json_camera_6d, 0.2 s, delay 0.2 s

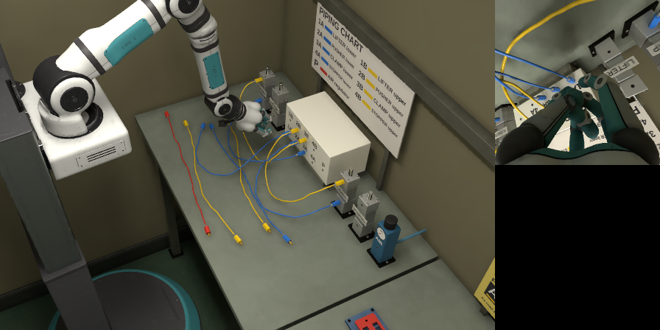R 65 -133 1895, 61 22 76, 61 -75 -27, 24, tips 0 32 90, 15 -4 147, -3 -11 124, 8 -14 107, -15 -5 147. Base. Camera 1398, 0 -68 -73
{"arm": {"position": [0.065, -0.133, 1.895], "rotation": [-0.511, -0.626, 0.590, 0.609, -0.747, -0.266], "gripper": 0.024, "thumb": [0.000, 0.032, 0.090], "index": [0.015, -0.004, 0.147], "middle": [-0.003, -0.011, 0.124], "ring": [0.008, -0.014, 0.107], "little": [-0.015, -0.005, 0.147]}, "base": [0.000, 0.000, 0.000]}

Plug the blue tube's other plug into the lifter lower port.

{"arm": {"position": [-0.013, -0.168, 1.890], "rotation": [-0.742, -0.492, 0.455, 0.475, -0.865, -0.161], "gripper": 0.030, "thumb": [0.000, 0.028, 0.100], "index": [0.015, -0.005, 0.147], "middle": [-0.012, -0.016, 0.111], "ring": [0.012, -0.016, 0.094], "little": [-0.015, -0.004, 0.147]}, "base": [0.000, 0.000, 0.000]}
